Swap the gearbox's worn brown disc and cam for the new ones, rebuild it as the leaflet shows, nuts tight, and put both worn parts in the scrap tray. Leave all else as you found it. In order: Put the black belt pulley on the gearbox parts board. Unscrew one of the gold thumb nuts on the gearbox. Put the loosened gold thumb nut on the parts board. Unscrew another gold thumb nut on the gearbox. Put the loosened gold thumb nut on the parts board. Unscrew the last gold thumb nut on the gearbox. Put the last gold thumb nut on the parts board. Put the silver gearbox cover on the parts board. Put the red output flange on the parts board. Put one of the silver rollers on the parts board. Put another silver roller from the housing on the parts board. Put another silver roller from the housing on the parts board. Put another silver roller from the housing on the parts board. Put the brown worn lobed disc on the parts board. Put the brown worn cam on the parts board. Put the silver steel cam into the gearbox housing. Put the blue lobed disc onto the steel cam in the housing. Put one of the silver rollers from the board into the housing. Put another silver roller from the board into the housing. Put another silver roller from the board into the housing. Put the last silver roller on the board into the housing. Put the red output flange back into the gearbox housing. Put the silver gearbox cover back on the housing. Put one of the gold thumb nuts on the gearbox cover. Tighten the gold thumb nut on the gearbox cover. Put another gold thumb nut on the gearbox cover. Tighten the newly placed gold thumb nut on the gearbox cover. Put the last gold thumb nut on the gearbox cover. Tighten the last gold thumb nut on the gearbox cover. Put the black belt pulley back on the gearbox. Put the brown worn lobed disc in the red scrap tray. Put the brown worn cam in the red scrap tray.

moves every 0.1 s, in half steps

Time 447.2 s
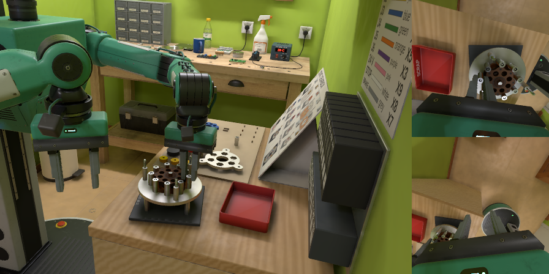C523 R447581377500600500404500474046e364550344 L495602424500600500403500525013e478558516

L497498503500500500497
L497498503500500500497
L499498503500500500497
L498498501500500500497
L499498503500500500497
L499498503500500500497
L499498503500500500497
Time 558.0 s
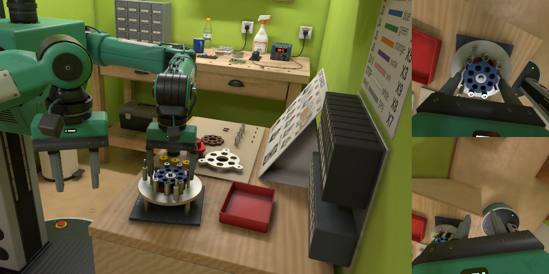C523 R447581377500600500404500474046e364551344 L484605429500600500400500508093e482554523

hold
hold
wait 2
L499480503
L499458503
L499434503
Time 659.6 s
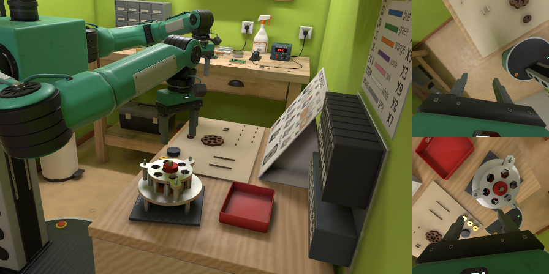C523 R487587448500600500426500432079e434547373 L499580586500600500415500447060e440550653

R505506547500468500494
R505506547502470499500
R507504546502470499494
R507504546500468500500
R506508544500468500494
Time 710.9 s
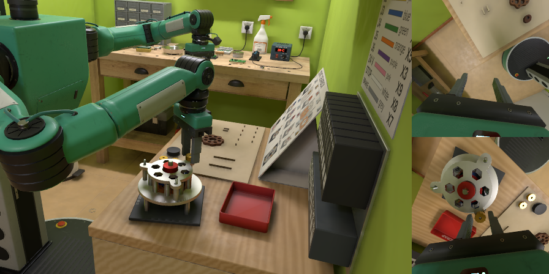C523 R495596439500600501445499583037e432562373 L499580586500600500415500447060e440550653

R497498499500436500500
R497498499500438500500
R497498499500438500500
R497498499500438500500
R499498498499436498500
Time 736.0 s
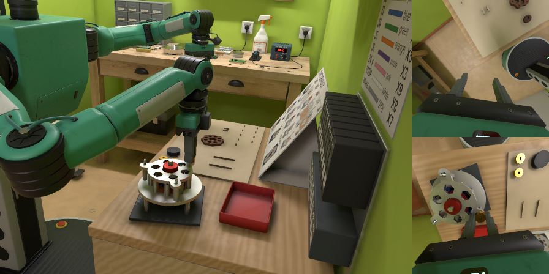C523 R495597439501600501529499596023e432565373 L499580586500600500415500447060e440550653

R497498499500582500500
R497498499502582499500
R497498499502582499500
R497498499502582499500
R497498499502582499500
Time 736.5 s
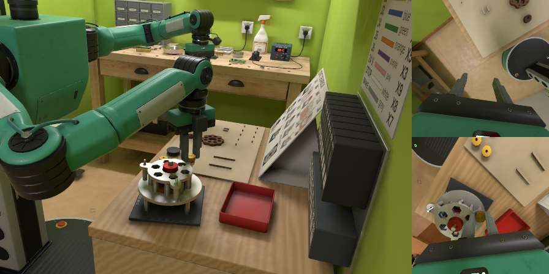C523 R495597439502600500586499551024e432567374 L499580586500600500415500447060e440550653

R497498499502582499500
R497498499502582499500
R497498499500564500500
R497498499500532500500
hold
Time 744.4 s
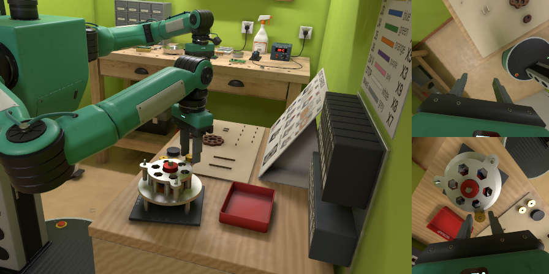C523 R495597439502600500435501576038e432563373 L499580586500600500415500447060e440550653

R497498499498438501500
R497498499500436500500
R497500499500436500500
R499500498500438500500
R499498498500438500500
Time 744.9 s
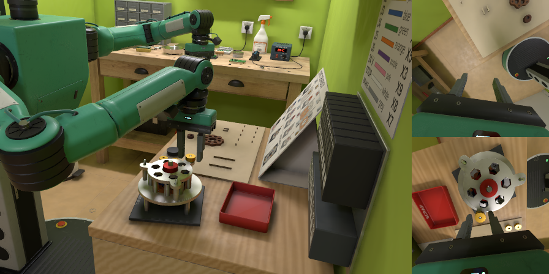C523 R495597439501600500404501528038e432562373 L499580586500600500415500447060e440550653

R497498499500450500500
hold
R497498499500494500500
R497498499
hold
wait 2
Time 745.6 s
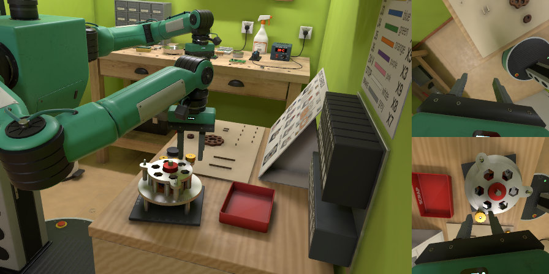C523 R495597439501600500400501506038e432561373 L499580586500600500415500447060e440550653

hold
R497498499500500500496
hold
R497498499500500500496
R497498499500500500496
R497498499500500500496
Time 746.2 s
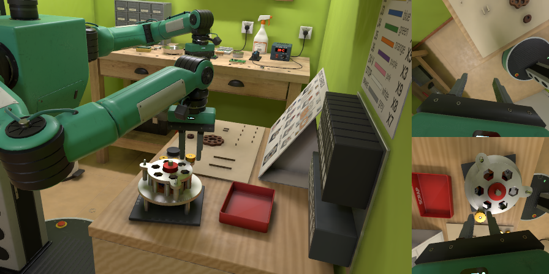C523 R495597439501600500400501506030e432561373 L499580586500600500415500447060e440550653

R497498499500500500496
R497498499500500500496
R497498499500500500496
R497498499500500500496
hold
R497498499500500500496
hold
hold
hold
R497498499500500500505
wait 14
R497498499502506499500
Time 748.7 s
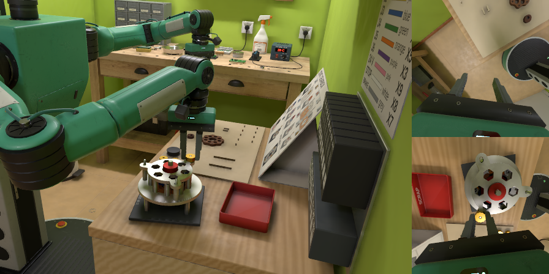C523 R495597439501600499400501506023e433561373 L499580586500600500415500447060e440550653

R497498499502520499500
R497500499499528498500
R497500499499532498500
R497500499500532500500
R497498499502532499500
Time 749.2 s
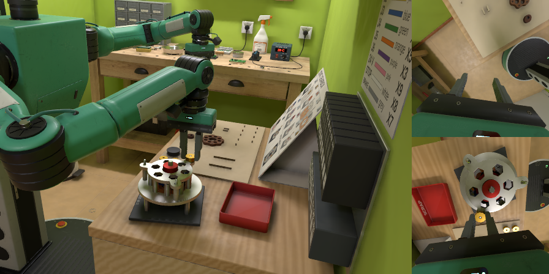C523 R495597439501600499404501530023e433562373 L499580586500600500415500447060e440550653

R497498499502532499500
R497498499500532500500
R497498499500532500500
R497498499500530500500
R497498499500530500500
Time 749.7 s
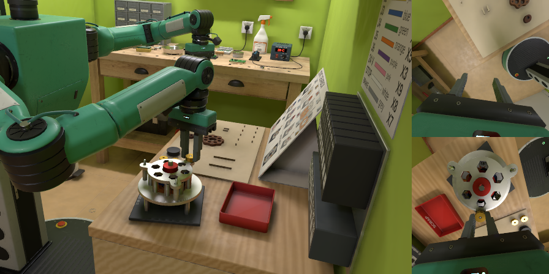C523 R495597439501600500417501556023e433562373 L499580586500600500415500447060e440550653

R497498499502532499500
R497498499502532499500
R497498499500532500500
R497498499500532500500
R497498499500532500500
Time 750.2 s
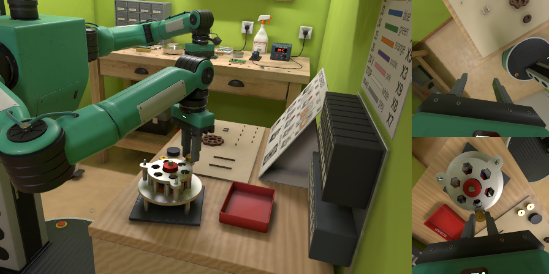C523 R495597439501600500434501575023e433563373 L499580586500600500415500447060e440550653

R497498499500530500500
R497498499500530500500
R497498499500524500500
hold
R497498499500504500500
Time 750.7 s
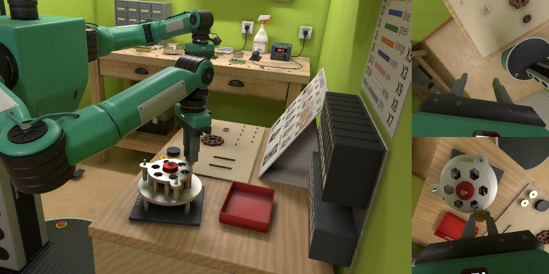C523 R495597439501600499455501589023e433563373 L499580586500600500415500447060e440550653

hold
hold
R497498499502518499500
R497498499502550499500
R497498499502574499500
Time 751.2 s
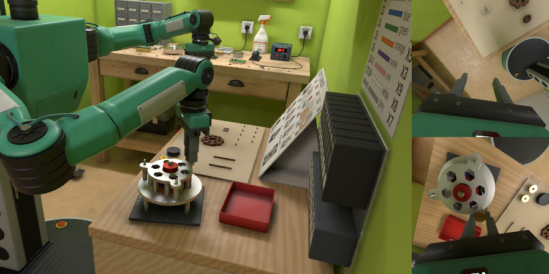C523 R495597439501600500465501593024e433564373 L499580586500600500415500447060e440550653

R497500499502582499500
R497500499502582499500
R497500499502582499500
R496500499502582499500
R497498499502584499500
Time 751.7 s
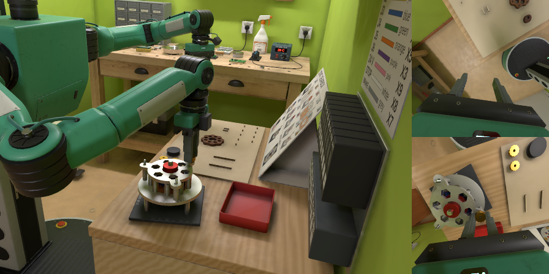C523 R495597439501600499543500590024e433565374 L499580586500600500415500447060e440550653

R497498499502584499500
R497498499502584499500
R497498499502584499500
R497498499502584499500
R497498499501584497500
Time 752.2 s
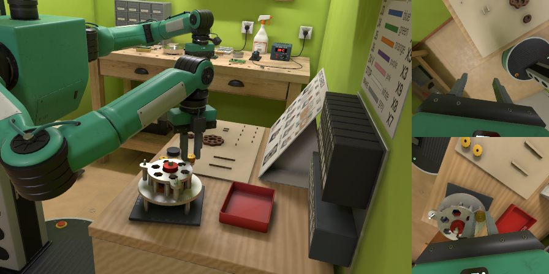C523 R495597439501600500593499536024e433567374 L499580586500600500415500447060e440550653

R497498499501584497500
R497498499502584499500
R497498499502566499500
R497498499500534500500
hold
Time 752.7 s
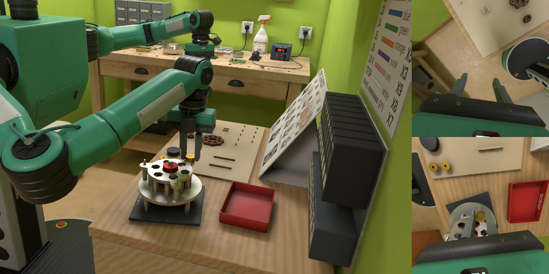C523 R495597439501600500598499478024e433569375 L499580586500600500415500447060e440550653

hold
R497498499500500500514
hold
hold
hold
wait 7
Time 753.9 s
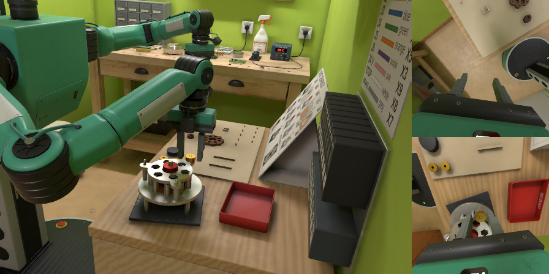C523 R495597439501600499597499477038e433569375 L499580586500600500415500447060e440550653

R497498499500488500500
R497498499500468500500
R497498499500452500500
R497498499500448500500
R497498499500448500500
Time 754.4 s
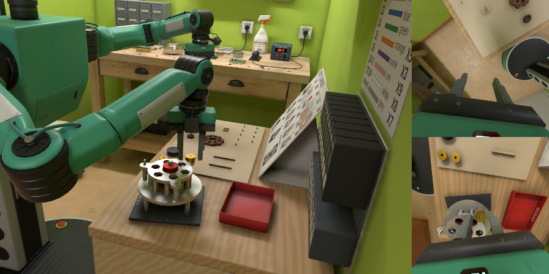C523 R495597439501600499600499507038e433568375 L499580586500600500415500447060e440550653

R497498499500448500500
R499500498499448498500
R499500498499448498500
R497498499500448500500
R498498501500458500500
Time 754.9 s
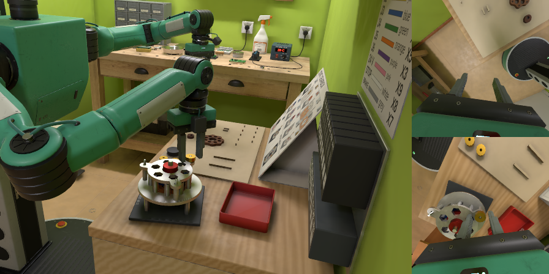C523 R495597439501600499585499553038e433567374 L499580586500600500415500447060e440550653

hold
R497498499500494500500
hold
hold
hold
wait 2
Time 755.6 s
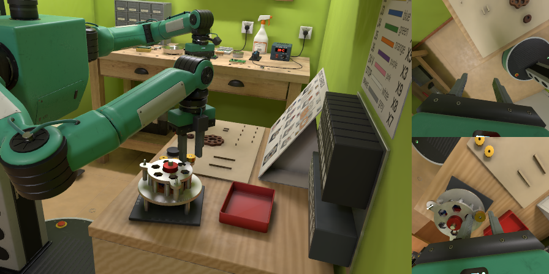C523 R495597439501600500580499561038e433567374 L499580586500600500415500447060e440550653

R497500499500500500463
hold
hold
hold
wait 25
R498498501500504500500
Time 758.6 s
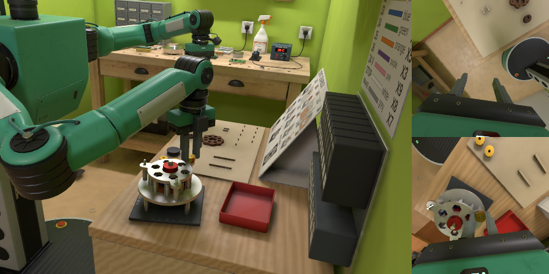C523 R495597439501600499580499560023e433567374 L499580586500600500415500447060e440550653

R497498499500512500500
R497498499500518500500
R497498499502522499500
R497498499502524499500
R497498499499524498500
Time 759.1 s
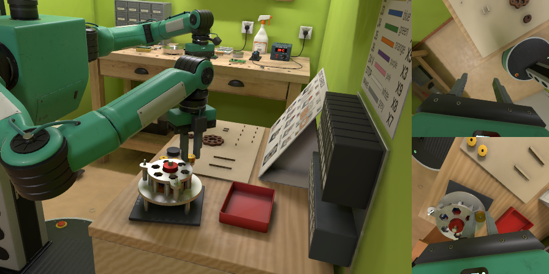C523 R495597439501600500587499549023e433567374 L499580586500600500415500447060e440550653

R497498499499520498500
R497498499500514500500
R497498499502510499500
R497498499502510499500
R497498499500510500500
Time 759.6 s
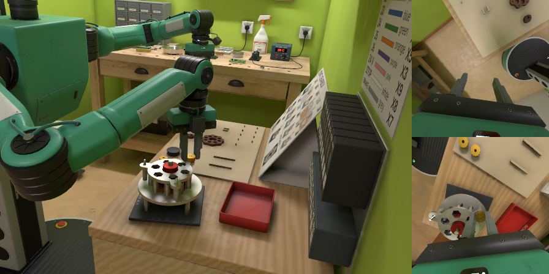C523 R495597439501600499592499539023e433567374 L499580586500600500415500447060e440550653

R497498499500508500500
R497498499500508500500
R497498499500510500500
R497498499500510500500
R497498499500496500500
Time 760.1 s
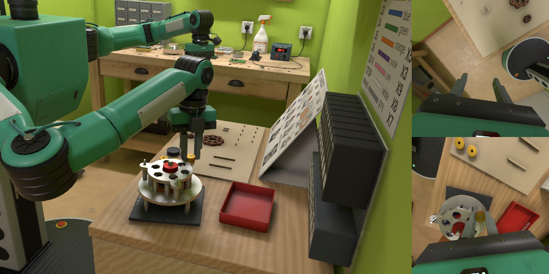C523 R495597439501600499594499533023e433567375 L499580586500600500415500447060e440550653

R497498499500494500500
hold
hold
hold
R497498499500498500515
R497498499500498500514
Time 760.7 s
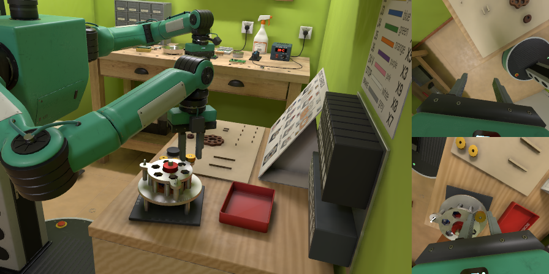C523 R495597439501600499593500536038e433567375 L499580586500600500415500447060e440550653

hold
hold
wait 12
R497482499e501478497
R497464499503502501500e502456493
R497452499503512501500
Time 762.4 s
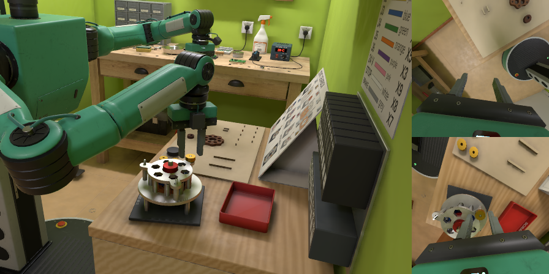C523 R495593439501600500593500536037e433563374 L499580586500600500415500447060e440549653

R496456499502524499500
R495462504500530500500
R494470506500534500500
R493482511500534500500
R492490513500534500500
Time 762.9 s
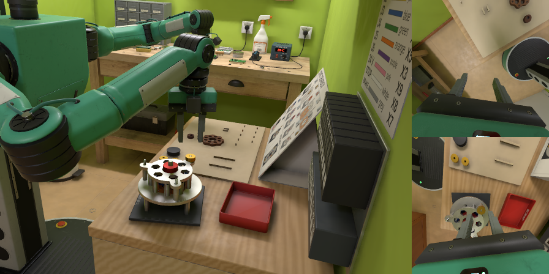C523 R494585440500600500600500509037e435558375 L499580586500600500415500447060e440550653

R491498516500534500500
R490500520500534500500
R488502521502534499500
R488502521502532499500
R488502521500532500500
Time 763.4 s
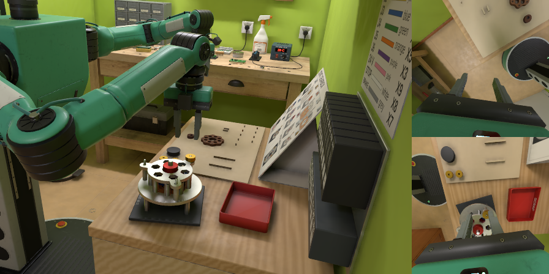C523 R492585446501600500598500479037e436559377 L499580586500600500415500447060e440550653

R490502520500532500500
R492502515500524500500
R492502509500516500500
R493500504500510500500
R494498519
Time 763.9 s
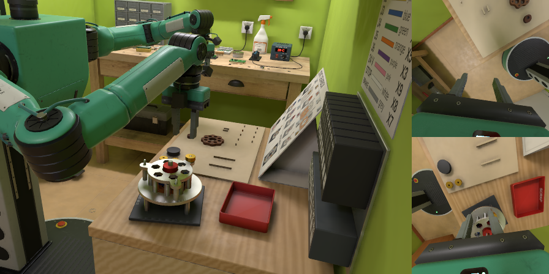C523 R491586450500600500591499460037e438560378 L499580586500600500415500447060e440550653

R491500530
R493502517501504502500
R494502494501514502500
R493502492500520500500
R492506501500526500500 Le505510496
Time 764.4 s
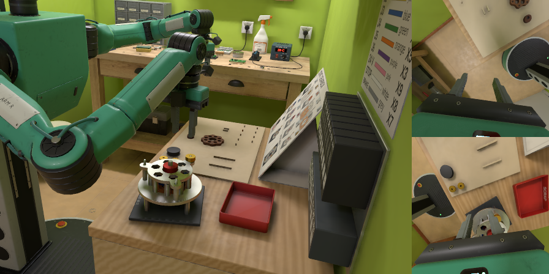C523 R490586452499600501589501455037e440572385 L499580586500600500415500447060e439546653

R490500508497532499500
R487500517498544501500
R484498527498558501500
R474500530491568503500
R470494531484574508500 Le511528494
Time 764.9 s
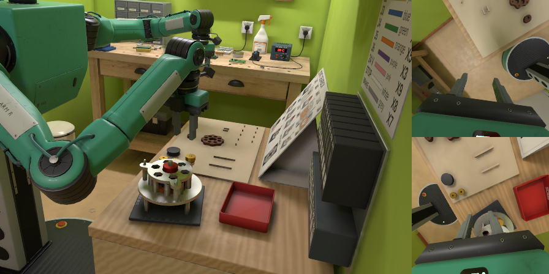C523 R491588454504599510585502448037e435582389 L499580586500600500415500447060e439544653

R470488529479572513500
Le511536496
R470480523475564521500 Le511518501
R468476519 Le513512502
Le511504503
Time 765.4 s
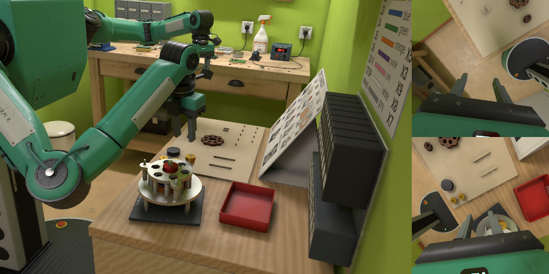C523 R491590455508599514583501444037e432587393 L499580586500600500415500447060e439549652

Le509504503
Le509504503
Le509502503
Le509502503
R497498499500500500500
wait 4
R497496499498486501500e504480488
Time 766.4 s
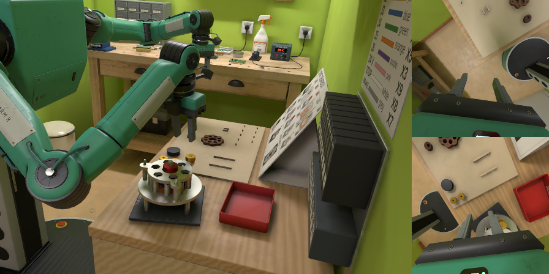C523 R491590455508599513583501444037e432587393 L499580586500600500415500447060e439549652

R496492501496470499500e510456473
R494488502491454499500e517430463
R492486503490442501500e522412459
R492484503488436502500e523400463
R493484504488434502500e522398472
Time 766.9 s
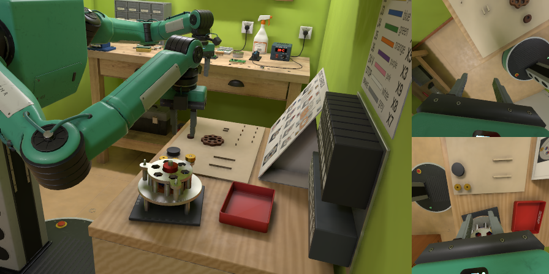C523 R490588456503600508599498484037e436568384 L499580586500600500415500447060e439550652

R493484504488434502500e519400481
R493486504490434501500e517402488
R495490504494434500500e511412490
R496492506497434499500
R494492508500432500500
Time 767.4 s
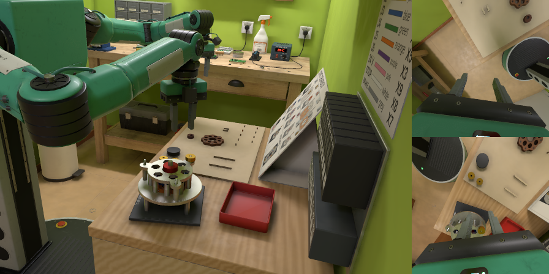C523 R489585458500600500587500549037e440546380 L499580586500600500415500447060e439550652

R492496509500432500500
R492498509500432500500
R493498511500432500500e504492505
R493498511500434500500 Le503500497
R493498511502434499500
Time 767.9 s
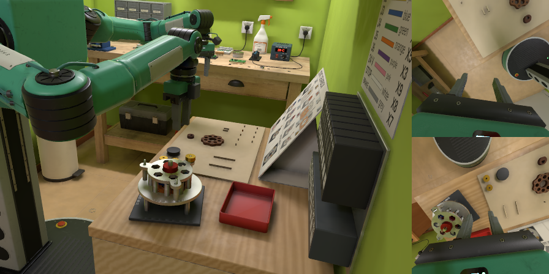C523 R488584461500600500548500588037e441544382 L499580586500600500415500447060e439549652

R493500511502432499500
R495498510500432500500
R492500509500432500500
R492500509500434500500
R494500508499434498500
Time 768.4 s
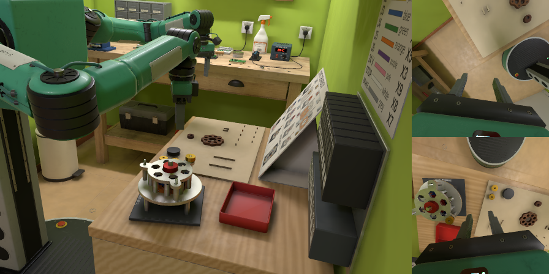C523 R486585464500600500482500598037e442544383 L499580586500600500415500447060e439549652

R495500510501432497500
R495502510502432499500
R493504511500434500500
R493504511500434500500
R493504511500432500500
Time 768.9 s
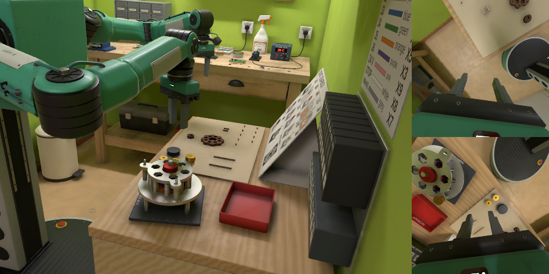C523 R486586467500600500428500569037e443544385 L499580586500600500415500447060e439549652

R493504511500432500500
R494506513500432500500
R496506512500432500500
R495506510500434500500
R494506508500434500500
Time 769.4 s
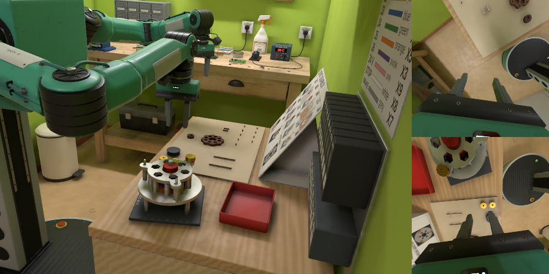C523 R485588471500600500401500515037e445544387 L499580586500600500415500447060e439549652

R493508511502432499500
R495508510502432499500
R494508508500434500500
R496508508499434498500
R496510508499432498500
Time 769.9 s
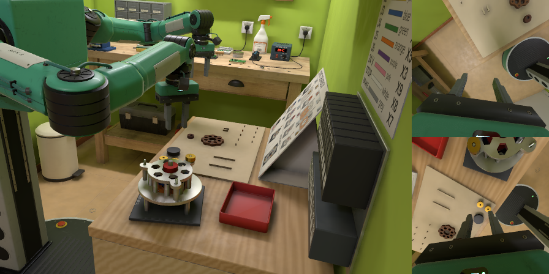C523 R484591473500600500411500454037e446545389 L499580586500600500415500447060e439549652

R494514508500432500500
R494518508500432500500
R496522506500432500500
R497524505500434500500
R499524503500442500500
